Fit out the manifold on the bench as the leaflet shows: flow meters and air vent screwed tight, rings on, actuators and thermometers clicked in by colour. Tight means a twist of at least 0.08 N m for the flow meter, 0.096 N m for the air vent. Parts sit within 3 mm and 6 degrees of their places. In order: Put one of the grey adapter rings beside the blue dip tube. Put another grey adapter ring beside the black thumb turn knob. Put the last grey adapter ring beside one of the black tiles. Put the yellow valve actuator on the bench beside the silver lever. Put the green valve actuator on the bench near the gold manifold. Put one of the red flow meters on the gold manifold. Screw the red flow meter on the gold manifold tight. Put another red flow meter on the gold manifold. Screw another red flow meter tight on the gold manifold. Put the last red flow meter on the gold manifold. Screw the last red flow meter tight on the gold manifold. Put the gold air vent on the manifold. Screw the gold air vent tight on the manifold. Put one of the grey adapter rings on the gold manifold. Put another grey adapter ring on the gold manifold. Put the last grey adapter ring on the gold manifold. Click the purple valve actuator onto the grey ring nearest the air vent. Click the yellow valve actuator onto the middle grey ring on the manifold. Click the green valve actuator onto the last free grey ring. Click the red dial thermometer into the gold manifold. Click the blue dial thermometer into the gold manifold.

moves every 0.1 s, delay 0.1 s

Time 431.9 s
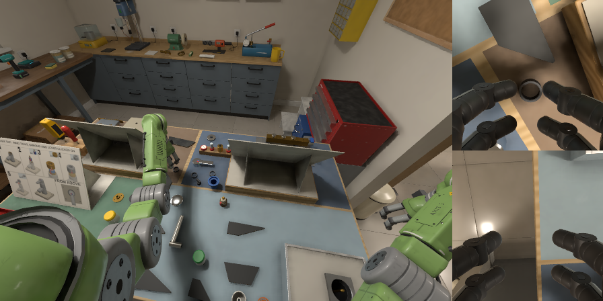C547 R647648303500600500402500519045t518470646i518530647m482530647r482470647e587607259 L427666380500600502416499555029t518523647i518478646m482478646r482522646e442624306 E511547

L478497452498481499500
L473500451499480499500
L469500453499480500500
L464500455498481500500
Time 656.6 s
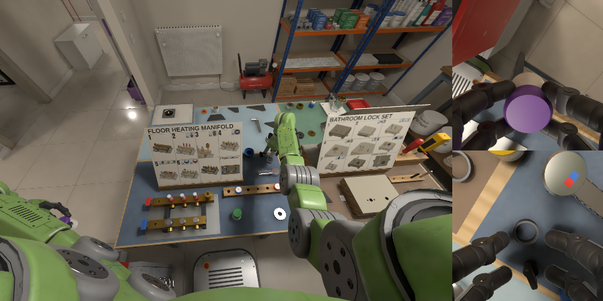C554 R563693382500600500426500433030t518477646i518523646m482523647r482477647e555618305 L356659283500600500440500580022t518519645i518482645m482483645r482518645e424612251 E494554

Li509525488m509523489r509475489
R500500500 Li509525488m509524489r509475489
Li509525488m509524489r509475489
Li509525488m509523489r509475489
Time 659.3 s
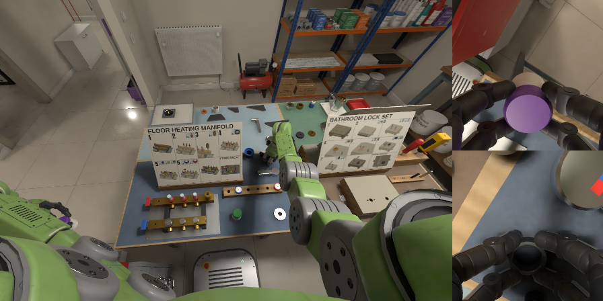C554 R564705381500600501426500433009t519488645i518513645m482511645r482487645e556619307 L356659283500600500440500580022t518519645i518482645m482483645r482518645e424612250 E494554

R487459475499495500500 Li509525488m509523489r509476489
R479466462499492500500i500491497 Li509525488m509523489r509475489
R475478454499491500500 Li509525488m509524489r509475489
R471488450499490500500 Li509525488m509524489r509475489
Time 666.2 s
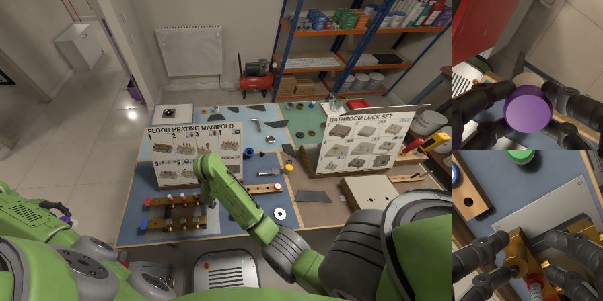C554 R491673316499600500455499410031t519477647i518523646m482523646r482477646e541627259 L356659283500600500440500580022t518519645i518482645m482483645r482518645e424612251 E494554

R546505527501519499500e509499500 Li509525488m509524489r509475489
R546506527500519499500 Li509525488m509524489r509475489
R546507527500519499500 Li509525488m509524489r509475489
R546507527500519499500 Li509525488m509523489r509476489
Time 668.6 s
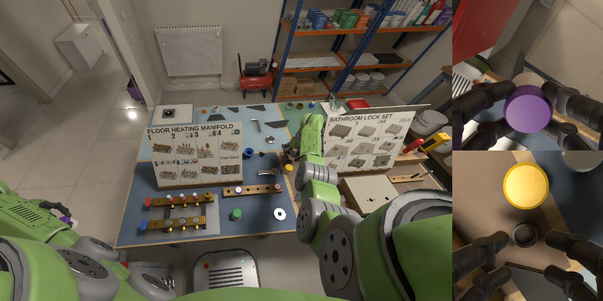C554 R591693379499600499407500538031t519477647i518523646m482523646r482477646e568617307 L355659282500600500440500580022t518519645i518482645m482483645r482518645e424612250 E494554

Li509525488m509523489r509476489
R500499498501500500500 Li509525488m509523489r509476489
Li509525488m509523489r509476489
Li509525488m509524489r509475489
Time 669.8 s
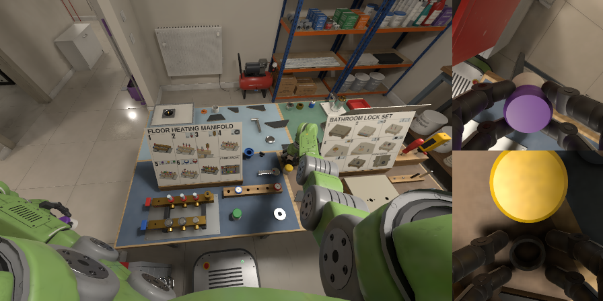C554 R592708379500600500408500538032t519476647i518524646m482524646r482477646e570615311 L355659283500600500440500580022t518519645i518482645m482483645r482518645e424612250 E494554

R500501499r500499500 Li509525488m509524489r509475489
Li509525488m509524489r509476489
Li509525488m509523489r509476489
Rt500504500i500497500m500497500r500503500 Li509525488m509523489r509476489
Rt500509500i500492500m500491500r500509500 Li509525488m509524489r509476489
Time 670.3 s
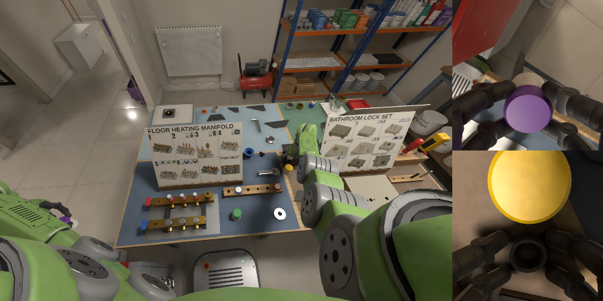C554 R592708379500600500408500538032t519476647i518524646m482524646r482476646e570615312 L356659283500600500440500580022t518519645i518482645m482483645r482518645e424612251 E494554

Rt500512500i500489500m500489500r500511500 Li509525488m509524489r509475489
Rt500508500i500492500m500492500r500507500 Li509525488m509524489r509475489
Rt500504498i500495498m500495498r500505498 Li509525488m509524489r509475489
Rt500506497i500491496m500491496r500509496 Li509525488m509524489r509476489
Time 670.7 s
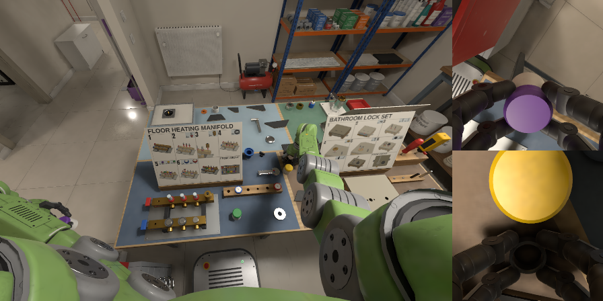C554 R592708380500600500408500538014t519485647i518515646m482515646r482485646e570615312 L356659283500600500440500580022t518519645i518482645m482483645r482518645e424612251 E494554

R499497498t500509496i500488495m500488495r500513495 Li509525488m509523489r509476489
R500483498500500500500r500511496 Li509525488m509523489r509476489
R498468497t500506498m500491497 Li509525488m509524489r509476489
R491458492500498500500 Li509525488m509524489r509475489
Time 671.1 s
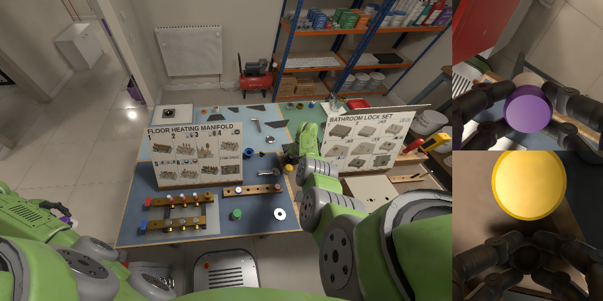C554 R592702379500600500408500538007t519490644i518512645m482510644r482488645e568618308 L355659282500600500440500580022t518519645i518482645m482483645r482518645e424612250 E494554

R482458486500494500500 Li509525488m509524489r509475489
R475467482500488500500e484507478 Li509525488m509524489r509475489
R468479479499483500500 Li509525488m509524489r509476489
R463488475499481501500 Li509525488m509523489r509476489
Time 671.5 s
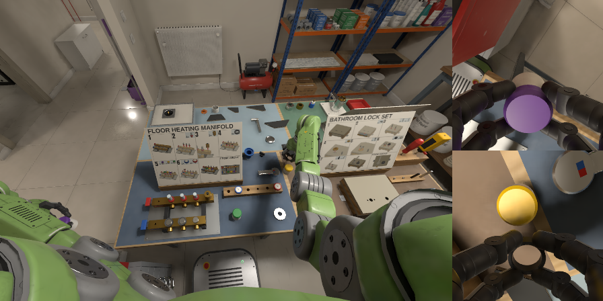C554 R583688373501600501403500524007t520489645i518512645m482511645r482488645e562622298 L356659283500600500440500580022t518519645i518482645m482483645r482518645e424612251 E494554

R459492473499481501500 Li509525488m509523489r509476489
R458493471499480500500 Li509525488m509524489r509476489
R459493471499480500500 Li509525488m509524489r509475489
R458493471499480500500 Li509525488m509524489r509475489
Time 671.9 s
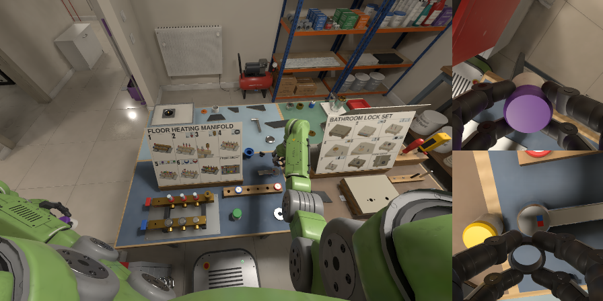C554 R566685361501600501400501497007t520488645i518512645m482511645r482488645e555627284 L356659283500600500440500580022t518519645i518482645m482483645r482518645e424612250 E494554

R458493472499480501500 Li509525488m509524489r509475489
R459494472499481501500 Li509525488m509524489r509476489
R459494472499481501500 Li509525488m509523489r509476489
R458494471499480500500 Li509525488m509523489r509476489
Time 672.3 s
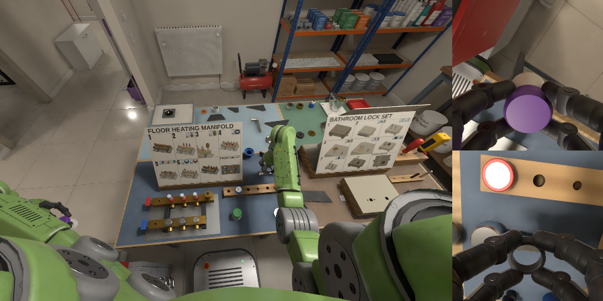C554 R549682350500600501405501470007t520488645i518512645m482511645r482488645e549629273 L356659283500600500440500580022t518519645i518482645m482483645r482518645e424612251 E494554

R458493471499480500500 Li509525488m509524489r509476489
R458493471499480501500 Li509525488m509524489r509475489
R459493472499481501500 Li509525488m509524489r509475489
R459494472499481501500 Li509525488m509524489r509475489
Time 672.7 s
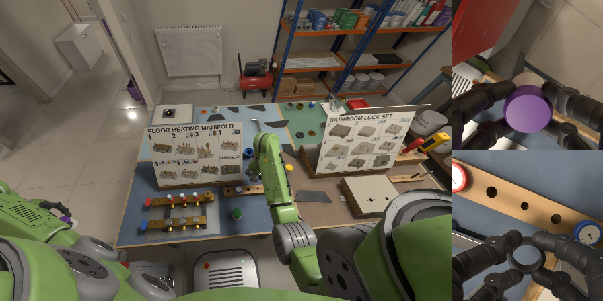C554 R532680339501600501417501445007t520489645i518512645m482511645r482488645e547629264 L356659283500600500440500580022t518519645i518482645m482483645r482518645e424612251 E494554

R459494472499480501500 Li509525488m509524489r509476489
R459493472500480501500 Li509525489m509524489r509476489
R459493471500481501500 Li509525489m509523489r509476489
R459493471499481501500 Li509525488m509523489r509476489
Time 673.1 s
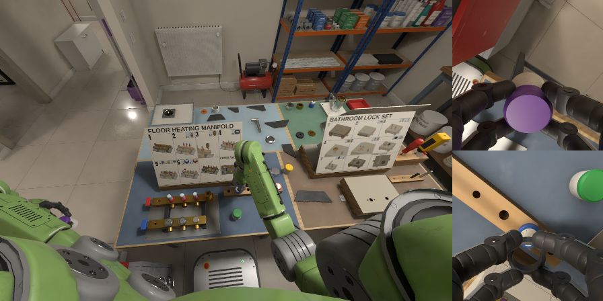C554 R515677327500600501435501424007t520489645i518512645m482511645r482488645e546628257 L356659283500600500440500580022t518519645i518482645m482483645r482518645e424612251 E494554

R459494472499480501500 Li509525488m509523489r509476489
R459495472499480501500 Li509525488m509524489r509476489
R459495472500481501500 Li509525488m509524489r509475489
R460495472500481501500 Li509525488m509524489r509475489
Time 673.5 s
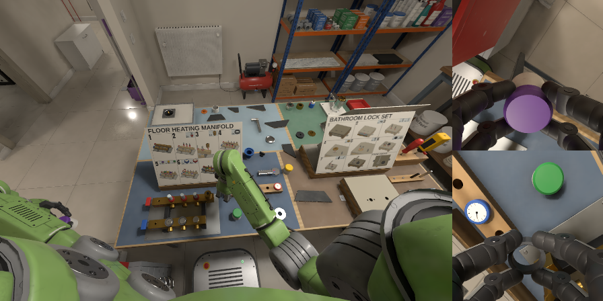C554 R500675317500600500455500411007t520489645i518512645m482511645r482488645e545627256 L356659283500600500440500580022t518519645i518482645m482483645r482518645e424612251 E494554

R460495471500481501500e492494501 Li509525488m509524489r509476489
R460496471499481501500 Li509525489m509524489r509476489
R459497471499481501500 Li509525489m509524489r509476489
R459498472500480501500 Li509525488m509524489r509476489
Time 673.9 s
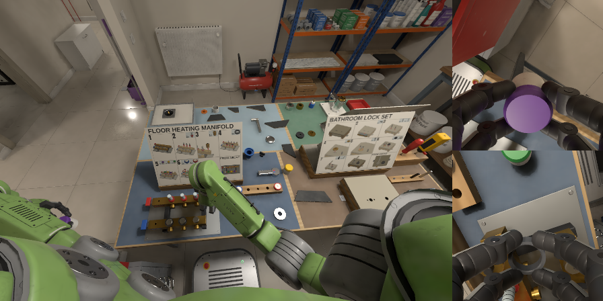C554 R481674304500600500484500401007t520489645i518512645m482511645r482488645e540625257 L356659283500600500440500580022t518519645i518482645m482483645r482518645e424612251 E494554

R461498473500481501500 Li509525488m509523489r509476489
R466498477500484501500 Li509525488m509523489r509476489
R474498482499488501500 Li509525488m509524489r509476489
R486499490499493501500 Li509525488m509524489r509475489
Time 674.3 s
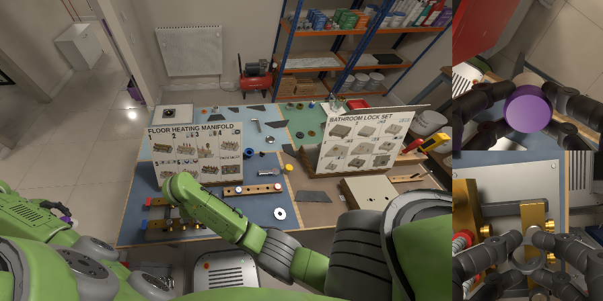C554 R467673295500600500507500400007t520489645i518512645m482511645r482488645e533625258 L356659283500600500440500580022t518519645i518482645m482483645r482518645e425612251 E494554

Li509525488m509524489r509475489
Li509525488m509524489r509476489
R502499499 Li509525489m509524489r509476489
Li509525489m509524489r509476489
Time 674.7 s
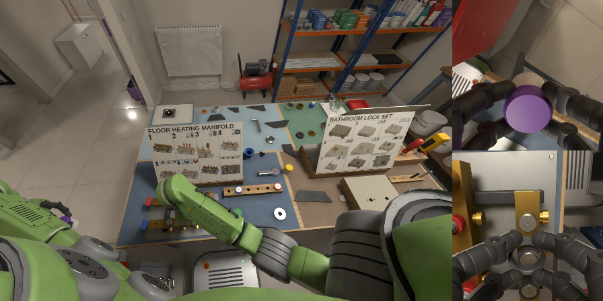C554 R465673294500600500509500400007t520489645i518512645m482511645r482488645e533625258 L356659283500600500440500580022t518519645i518482645m482483645r482518645e424612251 E494554

Li509525488m509524489r509476489
Li509525488m509523489r509476489
R501499498 Li509525488m509523489r509476489
Li509525488m509524489r509476489
R502499499 Li509525488m509524489r509475489
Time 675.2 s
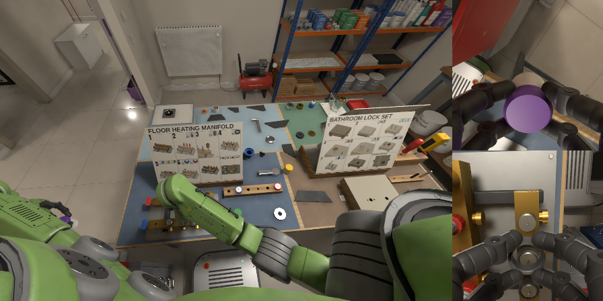C554 R465673294500600500509500400007t520489645i518512645m482511645r482488645e533625258 L356659283500600500440500580022t518519645i518482645m482483645r482518645e424612251 E494554

Li509525488m509524489r509475489
Li509525489m509524489r509476489
R504507499 Li509525489m509524489r509476489
R508517500 Li509525489m509524489r509476489
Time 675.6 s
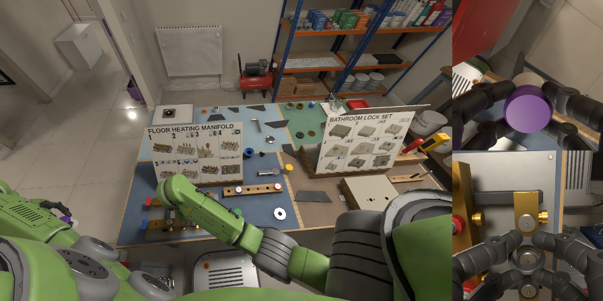C554 R466673294500600500509500400007t520489645i518512645m482511645r482488645e533625258 L356659283500600500440500580022t518519645i518482645m482483645r482518645e424612251 E494554

R509524500501500500500 Li509525488m509523489r509476489
R507524500 Li509525488m509523489r509476489
R505521499 Li509525488m509523489r509476489
R503517500500500500500 Li509525488m509524489r509476489
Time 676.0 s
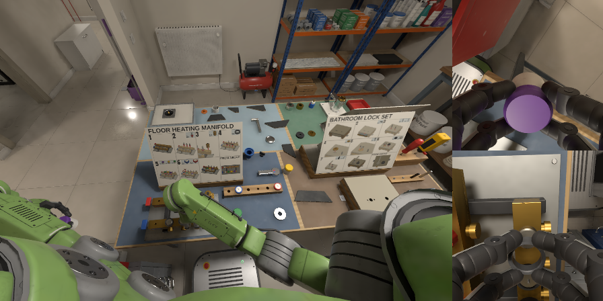C554 R468683294500600500509500400007t520489645i518512645m482511645r482488645e536629257 L356659283500600500440500580022t518519645i518482645m482483645r482518645e424612251 E494554

R501513499 Li509525488m509524489r509475489
R501511499 Li509525488m509524489r509475489
R501509499 Li509525489m509524489r509476489
R501508499 Li509525489m509524489r509476489
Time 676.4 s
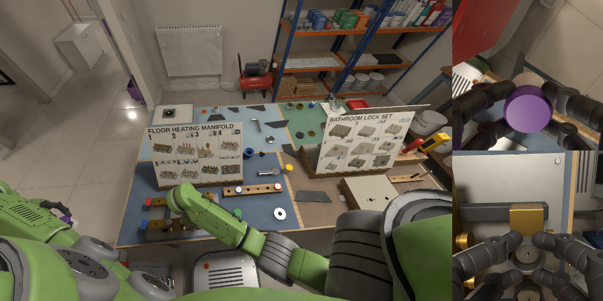C554 R469688294500600500510500400007t520489645i518512645m482511645r482488645e536631257 L356659283500600500440500580022t518519645i518482645m482483645r482518645e424612251 E494554

R501505500 Li509525489m509524489r509476489
Li509525488m509523489r509476489
R502500499 Li509525488m509523489r509476489
Li509525488m509523489r509476489
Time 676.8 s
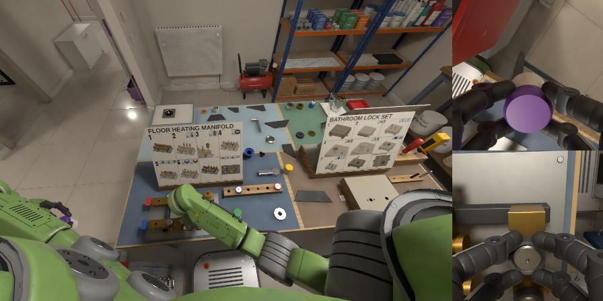C554 R469690294500600500509500400007t520489645i518512645m482511645r482488645e536631257 L356659283500600500440500580022t518519645i518482645m482483645r482518645e424612251 E494554

Ri500492497 Li509525488m509524489r509476489
Rt499503499i500495498m500495498r500507498 Li509525488m509524489r509475489
Rt499496500i500502500m500503500r500498500 Li509525488m509524489r509475489
Rt499490501i500510501m500510501r500491501 Li509525489m509524489r509476489
Rt499489502i500511502m500512502r500489502 Li509525489m509524489r509476489
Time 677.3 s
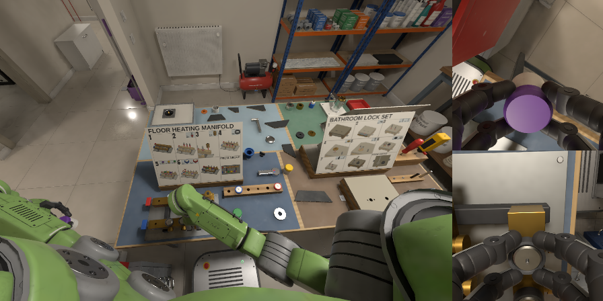C554 R469690294500600500509500400014t519485645i518514645m482513645r482486645e536631257 L356659283500600500440500580022t518519645i518482645m482483645r482518645e424612251 E494554

R501500499t499490502i500511502m500512502r500489502 Li509525489m509524489r509476489
Rt500495500i500506501m500509501r500491501 Li509525488m509524489r509476489
Rt500499500i500502500m500503500r500496500 Li509525488m509523489r509476489
Rr500500499 Li509525488m509523489r509476489
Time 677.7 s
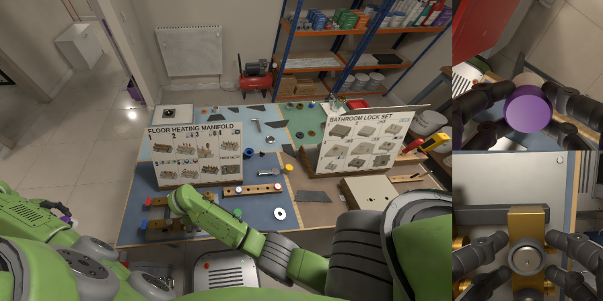C554 R469690294500600500509500400032t519476647i518524647m482525647r482475647e536631257 L356659283500600500440500580022t518519645i518482645m482483645r482518645e424612251 E494554

R502489500i500499500m500498500r500502500 L506497509i509525489m509524489r509476489
R503476501 L512497523500499500500i509525488m509524489r509476489
R515473508500499500500 L518498537500498500500i509525488m509524489r509476489
R532481517500497500500 L522500545500498500500i509525488m509524489r509476489
